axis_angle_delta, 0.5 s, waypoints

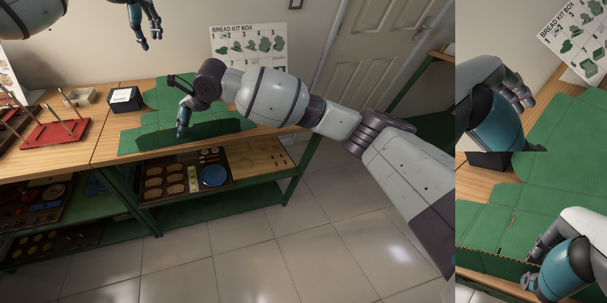R 748 39 896, -26 43 -87, 96 6 -26, 0, tips 24 51 151, 30 68 154, 6 70 154. L 994 83 1142, 15 -8 -99, -86 48 -17, 61, tips 21 -17 153, 30 -99 155, 6 -99 155. Base. Camera 234 -18 1318, 67 -16 -73, -23 -97 0

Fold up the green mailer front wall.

right position: -2.1 0.0 0.2; rotation: 0.08 -0.99 -0.12 10.8; thumb: 0.4 2.3 -1.0; index: 0.0 -1.4 -0.6; middle: 0.1 -0.6 -0.3
left position: 0.0 0.0 0.0; thumb: 0.0 0.0 0.0; index: 0.0 0.1 0.0; middle: 0.0 0.1 0.0
base: 0.0 0.0 0.0
